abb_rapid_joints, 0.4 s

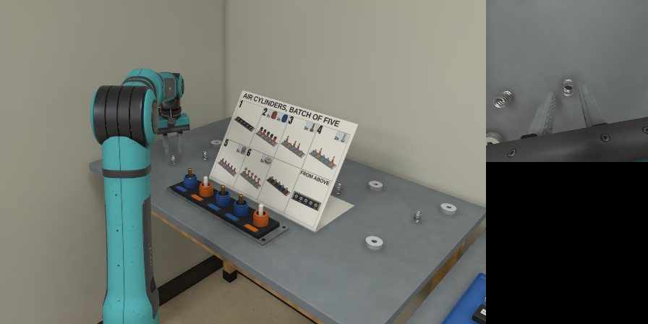R joints -67 10 95 0 75 -23, 327 639 49, 0 0 -100, -100 0 0, 34. Base. Camera 12 -708 664, 35 83 -43, 92 -39 1
MoveAbsJ [-67.4,9.9,94.5,-0.2,75.4,-22.5], vmax, fine, tool0;
g_MoveTo 34.1;
Set_base [0.0,0.0,0.0];

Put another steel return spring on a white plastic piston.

MoveAbsJ [-67.5,10.1,95.9,-0.2,73.8,-22.4], vmax, fine, tool0;
